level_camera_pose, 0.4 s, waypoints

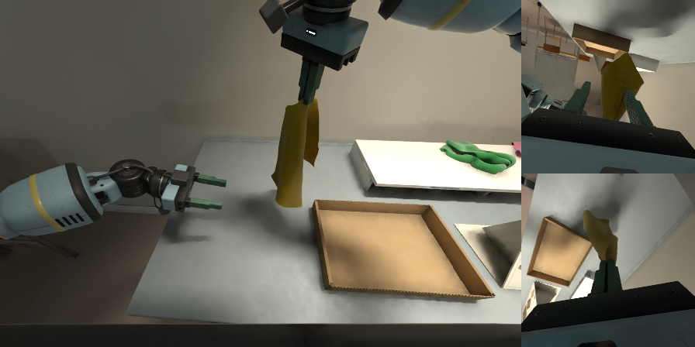R 87 148 352, 0 99 17, -68 -12 72, 2. L -106 376 295, 96 26 -1, 1 0 100, 61. Base. Head 0 46. Camera 572, 0 72 70, 100 0 0
R522537338500599517432488572002 L474594324596526499501500600061 B500500500 E500500

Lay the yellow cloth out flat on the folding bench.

R521537339500598517417490555000 L475594324596526500500500600055
